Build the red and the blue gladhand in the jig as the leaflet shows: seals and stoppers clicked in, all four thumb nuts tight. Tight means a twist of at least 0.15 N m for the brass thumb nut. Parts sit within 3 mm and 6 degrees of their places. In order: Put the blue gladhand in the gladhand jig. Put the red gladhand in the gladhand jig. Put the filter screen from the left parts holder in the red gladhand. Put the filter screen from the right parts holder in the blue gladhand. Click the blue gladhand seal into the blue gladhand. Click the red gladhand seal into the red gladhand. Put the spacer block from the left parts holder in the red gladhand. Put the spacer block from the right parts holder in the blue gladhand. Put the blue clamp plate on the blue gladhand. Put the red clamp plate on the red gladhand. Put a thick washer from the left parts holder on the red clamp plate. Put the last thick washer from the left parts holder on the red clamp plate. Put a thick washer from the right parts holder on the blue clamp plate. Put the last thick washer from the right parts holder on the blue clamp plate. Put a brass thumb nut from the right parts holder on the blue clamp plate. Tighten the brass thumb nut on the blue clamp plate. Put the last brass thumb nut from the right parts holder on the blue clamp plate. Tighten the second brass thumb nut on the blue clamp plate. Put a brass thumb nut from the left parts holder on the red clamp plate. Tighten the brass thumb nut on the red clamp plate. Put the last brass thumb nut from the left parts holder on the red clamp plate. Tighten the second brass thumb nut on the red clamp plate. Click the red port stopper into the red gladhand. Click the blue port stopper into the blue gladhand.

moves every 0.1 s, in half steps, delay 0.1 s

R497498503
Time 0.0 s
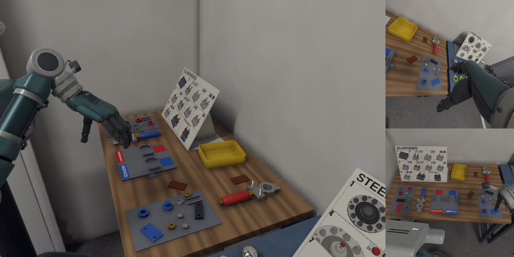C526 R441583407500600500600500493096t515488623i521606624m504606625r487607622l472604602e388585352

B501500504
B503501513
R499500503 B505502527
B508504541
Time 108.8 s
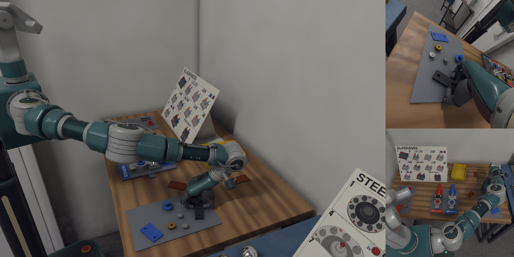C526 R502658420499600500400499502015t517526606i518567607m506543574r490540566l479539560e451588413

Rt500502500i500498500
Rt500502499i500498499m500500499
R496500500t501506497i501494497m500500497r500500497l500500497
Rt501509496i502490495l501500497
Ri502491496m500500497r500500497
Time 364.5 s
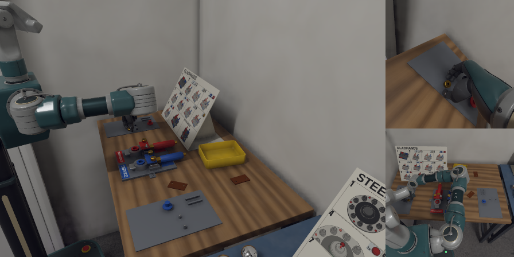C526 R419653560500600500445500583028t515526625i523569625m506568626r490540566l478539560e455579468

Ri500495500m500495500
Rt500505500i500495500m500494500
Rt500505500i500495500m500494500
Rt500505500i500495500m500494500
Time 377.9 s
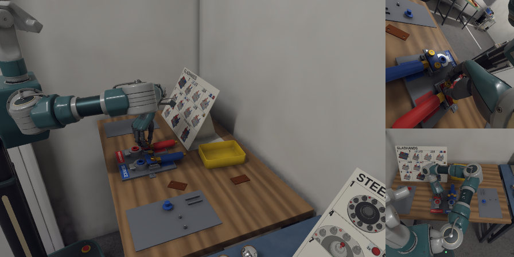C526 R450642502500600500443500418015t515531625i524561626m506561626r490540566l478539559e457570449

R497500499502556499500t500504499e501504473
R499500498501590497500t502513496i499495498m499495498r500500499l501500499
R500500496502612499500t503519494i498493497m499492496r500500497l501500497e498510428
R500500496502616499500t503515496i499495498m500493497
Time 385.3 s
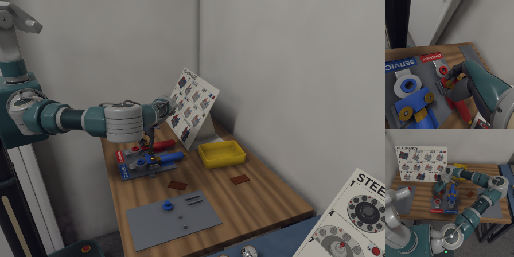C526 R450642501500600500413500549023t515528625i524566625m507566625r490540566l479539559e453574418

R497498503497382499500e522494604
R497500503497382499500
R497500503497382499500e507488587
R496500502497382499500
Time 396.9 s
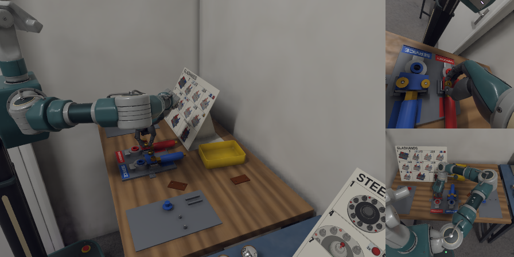C526 R450642501500600499402500519011t514535623i524560625m506561624r490540559l479539553e455572426

R497498499501616497500t505525489m500486494r500501499l500501499
R497498499501614497500t505523491i497486495m500487495e459494411
R497498499501602497500t505522492
R499500498502588499500t504520492i497487495m499488494r499501499l500501499e470480454
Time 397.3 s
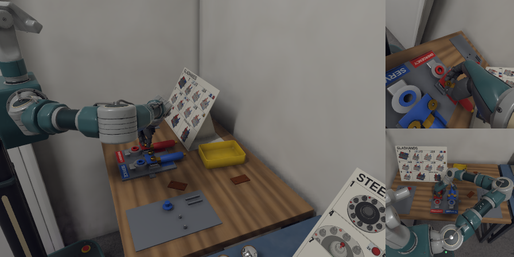C526 R450642501500600499452501588011t514535623i524560625m506561625r490541557l479541552e447570405

R497500499501578497500t503517494i498489496m500491496
R497500499501574497500t502515495i498490497m500493497r500501499e482498475
R496500502501572497500t502514495i498488496m500491496r500501499e489524476
R496500502502570499500e494536483
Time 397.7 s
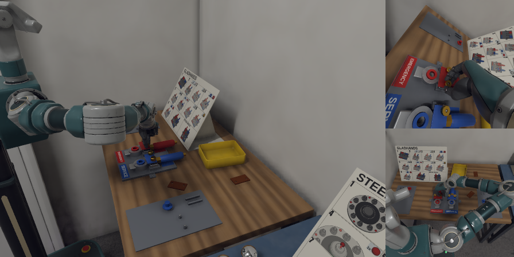C526 R450642501500600499498501600011t516535624i524561625m506561625r490542556l478542551e444568401

R496500502501574497500i498489496m500492496
R496500502501578497500
R497500503501584497500t502518494i497488496m500491496r500501500
R497500503502592499500t502519493i497488496m499490496
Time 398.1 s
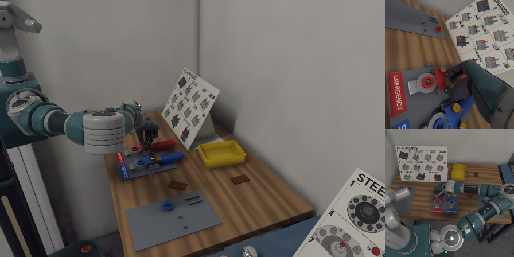C526 R449642501500600499547500588011t516534624i524560625m506560624r490543556l478542551e444573400

R498500505502602499500t502520493e545492587
R498500505502610499500m499491496
R498500505500616500500t502520493m500492497e546492633
R497500503500618500500t503518493i498490496
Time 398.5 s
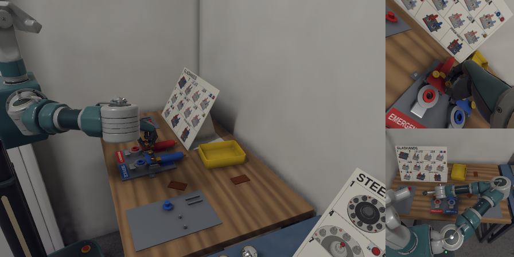C526 R449642501500600500592500539011t515534624i524559625m505559624r490543556l478542551e452572416

R497500503499618498500t503518494m501493497e526500627
R495502504500616500500t503517495i498491497e511472618
R497500503498614501500m500493497e498448606
R497500503498590501500t504516495e493454576
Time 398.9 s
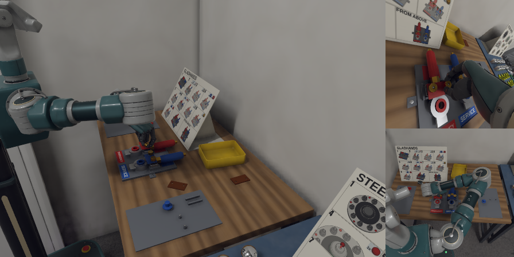C526 R450642502500600501592500461012t514533624i524559625m506560625r490543556l478542551e457571440

R496500502500556500500t504515495i498492497m500494497e492468541
R497500499500528500500t504513495
R497500499501520502500t503512496e495484513
R496500502501518502500t503514495
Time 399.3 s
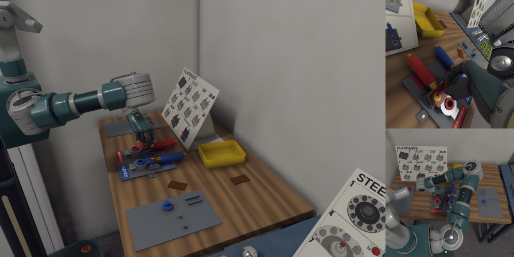C526 R449642502501600500566499425012t515533624i524560625m506560625r490543556l478542551e456564451

R496500502500518500500t503519493i498489496m500492496
R496500502500518500500t504523491i498487495m499490495
R496500502500518500500t504524491m499489495
R493502503499516503500e498492510
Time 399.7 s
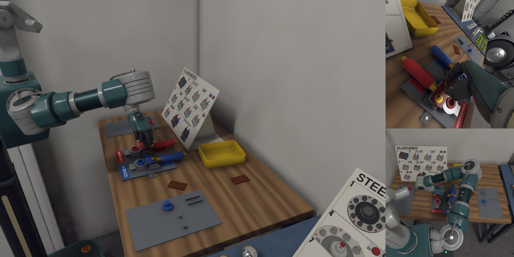C526 R449642502501600500556499417011t515534624i524560625m506560624r490543556l478542551e456563453

R485506507498512505500t504523491i497487495e472422548
R494502501498516501500t503521492e434352581
R501498497501520497500t502518493m500490496e424358579
R503496497501522497500t501517493e438412557
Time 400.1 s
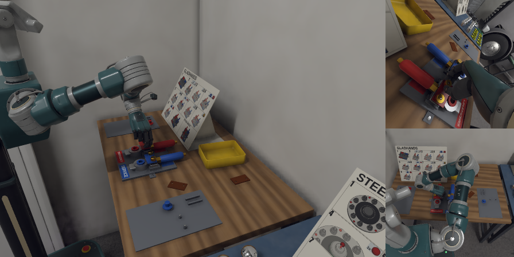C526 R449643503499600499547500412010t516536623i524561625m505560624r490543556l478542551e450549461

R503496497502516499500t501517494m501491496e467460528
Rt502517494i497487495
Rt502517494i498488496
Rt502517494i498489496m500493497
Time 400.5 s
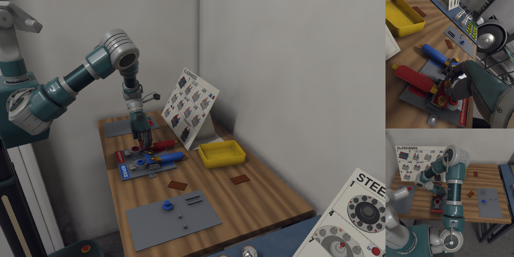C526 R449642502500600500537500407011t515534624i524560625m506560625r490543556l478542551e441537469

hold
Rt502516494
R498498501500498500500t501510497i498494498m500495498
R498498501500494500500t500502500i500499500m500499500e506506495
R498498501500476500500t500499500i500501500m500501500e517516479
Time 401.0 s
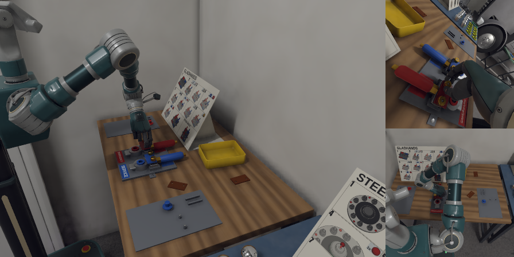C526 R449642502500600500538500408012t515534624i524560625m506560625r490543556l478542551e441537469

R497500499498436501500t500499500i500501500m500502500e536538448
R497502499498402501500t500499500i500502500m500502500e551560415
R496502500500384500500t500498500i500503500m500503500e554578392
R496500500500382500500t500498500m500503500e545588373
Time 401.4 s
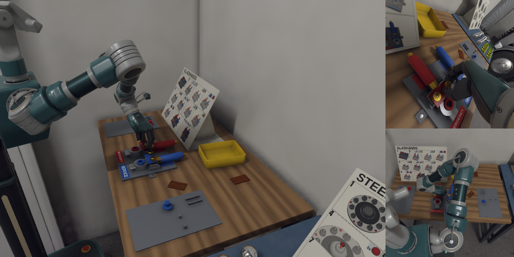C526 R449642502500600499576500436017t516531624i524562625m506563625r490543556l478542551e448543459

R496500500500382500500t500498499m500502500e529582361
R497500499500384500500i500501500r500499502l500499501e509574353
R496500500500382500500t500499500i500501500r500500504l501497503e488566345
R495500498500382500500r500499504l501498505e468558345
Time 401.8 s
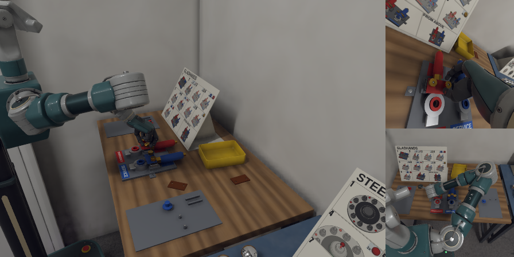C526 R450642502500600499599500511021t515529624i524565625m506565625r490543557l478541551e454559434

R497498497500386500500r500499504
R497498497500392500500r500500503l500499503
R497500499501404502500r500498504l500500502
R497500499499416503500l500500502
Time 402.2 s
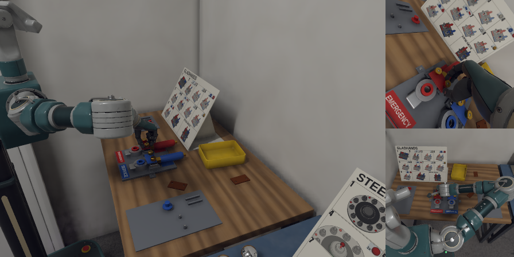C526 R450642501501600499564500577022t515528624i524565625m506565625r490542562l479539556e447567407

R498500501501424502500r500499503e480488472
R498498501501428502500i499500500r500500502l500500502e489490485
R498498501501432502500e497510493
R498498501501434502500e503530497
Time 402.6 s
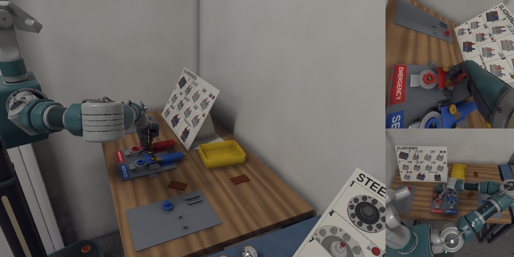C526 R450642501500600499512501599022t515528624i524566625m506565625r490540566l478539559e443567401

R498500501500432500500e509534505
R498500501500426500500
R496498502501420502500
R496498502501410502500
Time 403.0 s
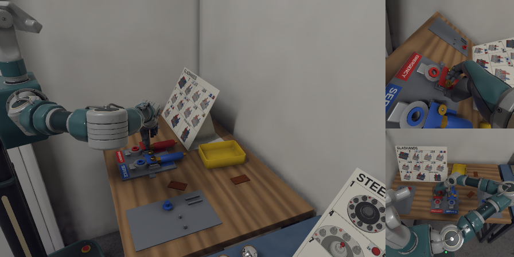C526 R450642501500600499463501593022t515528624i523566626m506565625r490540566l478539559e446572404

R498498501500396500500
R498500501498386501500e540506587
R496500502498382501500m501500500
R497498503498382501500e533496606
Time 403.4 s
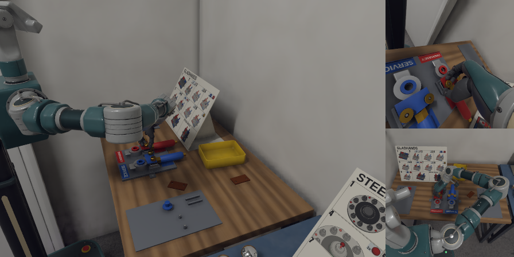C526 R450642501500600500415500552022t515528624i523566626m506566625r490540566l478539559e452574414

R496500502498382501500
R497498503498382501500e519492604
R496500502497380499500
R497500503497380499500e506492585
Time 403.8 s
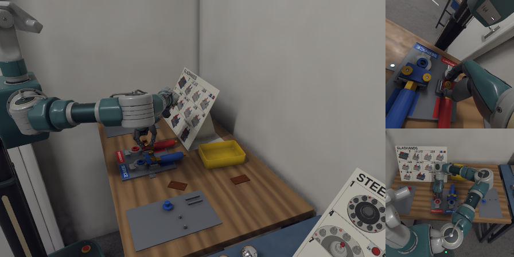C526 R450642502499600500407500464022t515528624i523566626m507565625r490540566l478539559e457573439

R496500502497382499500
R496498502499406498500e499488555
R498498501498450496500
hold
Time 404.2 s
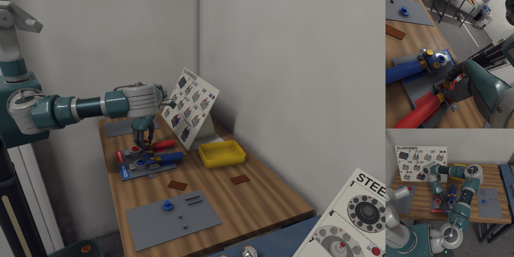C526 R449642502499600500445500416022t515528624i523566626m507565625r490540566l478539559e457571449

R500500500499498498500
R498500501
hold
Rt500502500i500497500m500497500
R496500500500502500500t500504500i500495500m500495500
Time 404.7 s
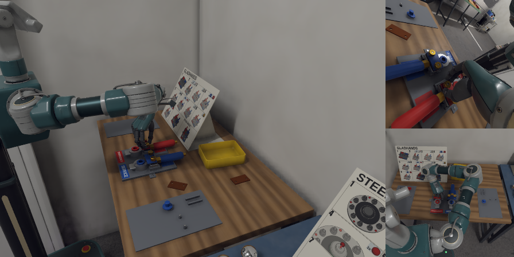C526 R450642502500600500446500416022t515528624i523566626m507565625r490540566l478539559e457571450

R497500499500504500500i500495500m500495500
R498500501500506500500t499501500
R498498501499508498500t501511497i499495498m499496498r500500499l501500499
R498500501499512498500t503523492i498489496m499490495r500500497l501501498
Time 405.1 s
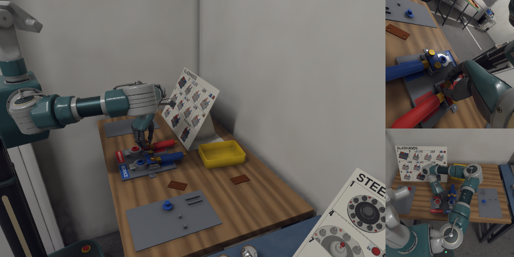C526 R450642502500600500444500417016t515530624i523561626m507561625r490540566l478539559e457571449

R498500501500522500500t504531486i498485493m499486492l501501497
R497498499502556499500i498485494r500500497
R498498496502590499500t505530487i498483494m499486494r500500497l500500498e500506447
R499498494502612499500i497483494r500500497l500500498
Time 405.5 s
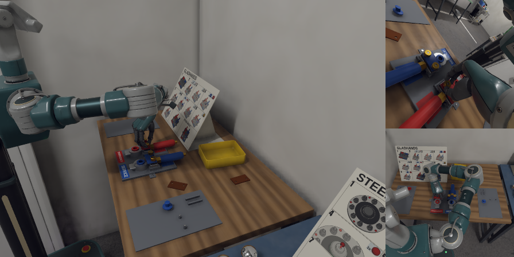C526 R450642502500600500430500429011t515534623i524561625m506559624r490540563l479540556e458572447

R499498494502616499500t505529487i497484494r500500497l500500498e492506411
R499500494502618499500t506525490i497487495m500489495r500500497l500501498
R500500496502618499500t506520493i498489496m500491496l500501498e479500402
R498500496502618499500t505517495i498491497m500493497r500501497l500501498
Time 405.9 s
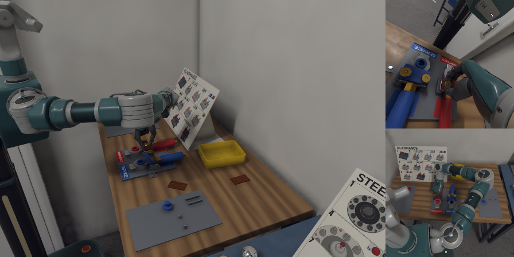C526 R450642502500600500400500509011t513533624i524560625m506559625r490540559l479540553e455574426

R497500495501616497500t505514495i498492497m500494497l500501498
R497500495502616499500t504513496e460500399
R496500495502614499500t505512496r499501499
R497500497502602499500t505515495i498489496m499491496
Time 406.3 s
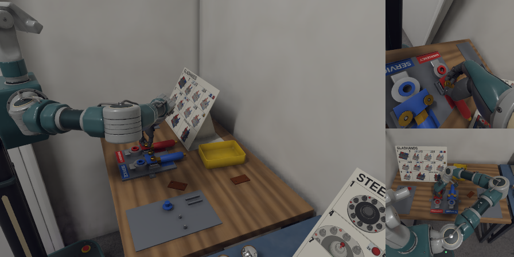C526 R450642501500600500437500578013t514534624i524561625m506561625r490541557l478542551e448573407

R495500498499588498500t505520492i498486495m499489495r499502499e470486450
R495500498499580498500t505523491i498484494m499488494
R493500499501576497500t504525490i497483493m500487494e481500473
R491500500502574499500t504525489i497482493e487524477
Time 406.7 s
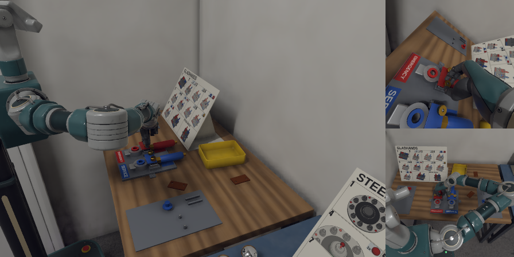C526 R450642501500600499486501599012t515534623i524562625m505559624r490543556l478542551e444571401

R492500502502574499500t504525490i496483494m500489495e495538489
R492500502500578500500t505524490i497484494e504536498
R493500503499584498500t505522492i496485495m500490496e516522521
R493500503499592498500t505518493i498487495m500492496e529510544
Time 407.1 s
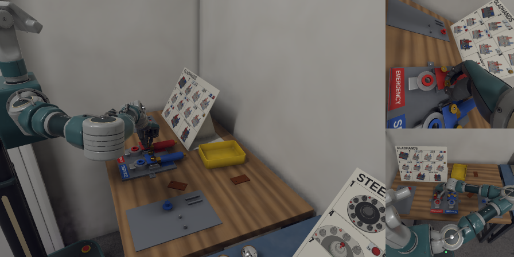C526 R450642501500600500537501593011t515534623i524561625m506559624r490543556l478542551e443576398

R494500505501602497500t505517494i498488496m500493497e541502576
R494500505501612497500t504515495i498489496m500494497e551500602
R494500507501616497500t504515495m500495498e552502623
R496500506501616497500e544506629
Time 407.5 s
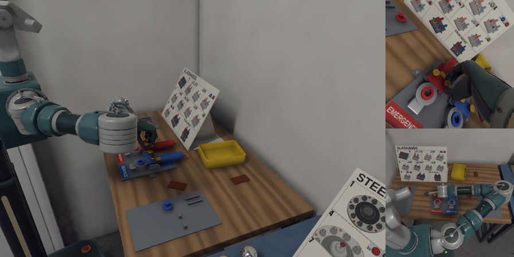C526 R450642501499600500588501548012t515533624i524561625m506559624r490543556l478542551e451577411

R496500506499616498500t504516495e532502633
R496500506499616498500t505519494i498488496m500494498e520470629
R496500506499618498500t505521492i498487495m500493497e507438620
R498498505499606498500t505520493e496428597
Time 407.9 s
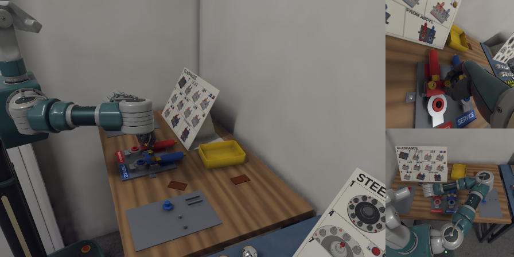C526 R449642501499600500596501471012t514533624i524560625m506559624r490543556l478542551e457576436

R498498505499572498500e493448561
R500498504499538498500t506519493e495472531
R499500503500520500500e496484515
R499498503500516500500
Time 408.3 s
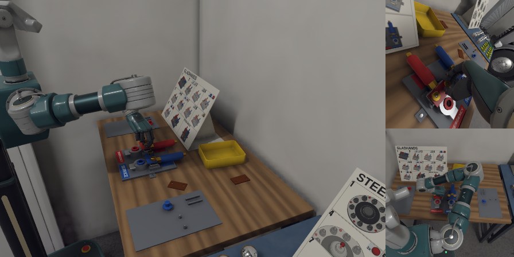C526 R449642502500600500568500426011t514534624i525560625m506559625r490543556l478542551e456565450

R499498503500516500500e496486511
R499498503499518498500
R499498503499518498500e495484513
R499500503500516500500t506518493
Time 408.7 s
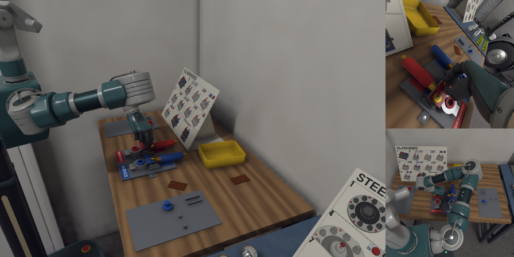C526 R449642502500600500558500419011t515533624i525560625m506559624r490543556l478542551e456563452

R494500507501514502500e492474517
R485506511498510505500e465412558
R494502505498514501500t505519493i496485495e419340597
R504496500500520496500t504519493i496482493m499492497e417358582
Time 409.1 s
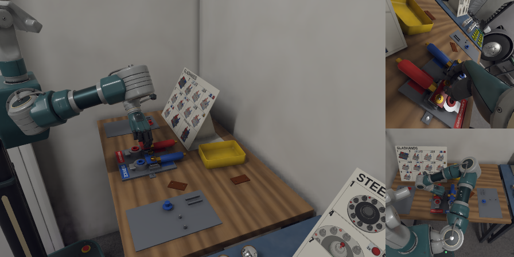C526 R448643502498600499549500413010t517536623i525563626m506558624r490543556l478542551e448546463

R507494497502522495500t503521492i496478492m499492497e449428543
R508496498502516499500i496479492e484480512
Re495494503
Rt505520493i496484495m501496498
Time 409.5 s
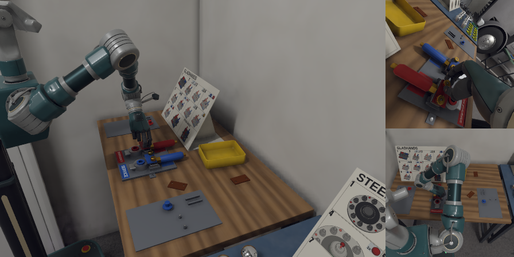C526 R448642502499600500538500407010t515534623i524561625m505556624r490543556l478542551e442537469

Rt505518494i498486495m501497499
Rt504516495i499487495m501498499
R498500501500500500500t503512497i498488496m501500500
Rt503513496i498488496
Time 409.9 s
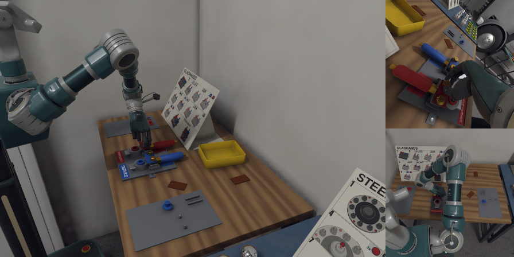C526 R448642502499600500538500407010t516534624i524562626m506556624r490543556l478542551e442537469

hold
Rm500499499
R496498502500500500500
hold
hold
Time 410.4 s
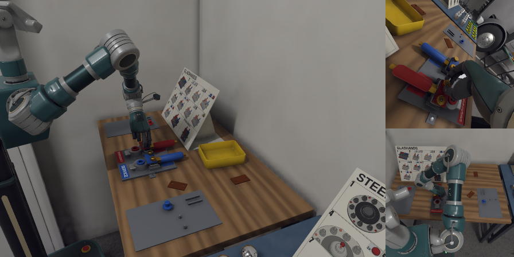C526 R448642502498600500537501407011t516534624i524562626m506557624r490543556l478542551e442537469

hold
Rt502512496i498488496
R500498500499494498500t501506499i499494499m500499500
R504496500498484496500t500499500i499500500m500501500e510510489
R504496500499450498500i500501500e531532457
R503500501500416500500t500499500i500502500m500502500e549556425
